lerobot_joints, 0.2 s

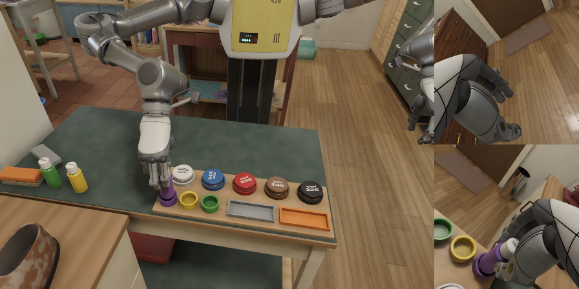R joints 64 63 -69 106 47 -64 69, 726 -272 897, 2 0 -100, 100 -4 2, 26, tips 15 30 134, 26 73 135, 6 72 135, -11 46 60. L joints 98 96 -122 131 41 -43 85, 565 401 922, 0 0 -100, -100 -9 0, 42, tips 14 -21 135, 25 -80 135, 7 -80 135, -12 -81 131. Torso joints 649. Base. Camera 1193 -137 1376, -78 -2 -63, -2 100 0
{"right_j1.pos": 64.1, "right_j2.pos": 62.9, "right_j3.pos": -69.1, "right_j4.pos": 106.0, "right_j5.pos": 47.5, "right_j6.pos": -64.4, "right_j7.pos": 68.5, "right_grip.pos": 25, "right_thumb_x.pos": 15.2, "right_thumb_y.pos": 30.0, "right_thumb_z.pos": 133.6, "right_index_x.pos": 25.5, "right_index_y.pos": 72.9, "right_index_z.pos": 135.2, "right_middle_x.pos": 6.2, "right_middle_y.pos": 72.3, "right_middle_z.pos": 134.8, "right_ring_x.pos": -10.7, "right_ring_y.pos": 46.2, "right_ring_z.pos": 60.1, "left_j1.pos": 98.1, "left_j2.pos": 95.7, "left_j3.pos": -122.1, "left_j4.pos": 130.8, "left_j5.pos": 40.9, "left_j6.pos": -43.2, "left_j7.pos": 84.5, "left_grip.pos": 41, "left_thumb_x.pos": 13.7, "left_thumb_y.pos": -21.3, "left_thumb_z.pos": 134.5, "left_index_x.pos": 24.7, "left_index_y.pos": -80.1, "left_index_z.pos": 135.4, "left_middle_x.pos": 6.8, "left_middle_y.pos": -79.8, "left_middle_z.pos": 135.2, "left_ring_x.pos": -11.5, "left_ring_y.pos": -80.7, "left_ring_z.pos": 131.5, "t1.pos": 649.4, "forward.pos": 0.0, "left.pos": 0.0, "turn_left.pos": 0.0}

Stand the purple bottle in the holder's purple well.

{"right_j1.pos": 63.4, "right_j2.pos": 62.5, "right_j3.pos": -69.3, "right_j4.pos": 105.6, "right_j5.pos": 46.5, "right_j6.pos": -64.0, "right_j7.pos": 68.8, "right_grip.pos": 11, "right_thumb_x.pos": 13.2, "right_thumb_y.pos": 47.0, "right_thumb_z.pos": 128.6, "right_index_x.pos": 24.2, "right_index_y.pos": 63.9, "right_index_z.pos": 133.0, "right_middle_x.pos": 5.9, "right_middle_y.pos": 64.6, "right_middle_z.pos": 132.7, "right_ring_x.pos": -10.7, "right_ring_y.pos": 45.5, "right_ring_z.pos": 60.2, "left_j1.pos": 98.1, "left_j2.pos": 95.7, "left_j3.pos": -122.1, "left_j4.pos": 130.8, "left_j5.pos": 40.9, "left_j6.pos": -43.2, "left_j7.pos": 84.5, "left_grip.pos": 41, "left_thumb_x.pos": 13.3, "left_thumb_y.pos": -21.2, "left_thumb_z.pos": 134.5, "left_index_x.pos": 24.6, "left_index_y.pos": -79.5, "left_index_z.pos": 135.4, "left_middle_x.pos": 6.7, "left_middle_y.pos": -79.7, "left_middle_z.pos": 135.2, "left_ring_x.pos": -11.5, "left_ring_y.pos": -81.3, "left_ring_z.pos": 131.4, "t1.pos": 649.4, "forward.pos": 0.0, "left.pos": 0.0, "turn_left.pos": 0.0}
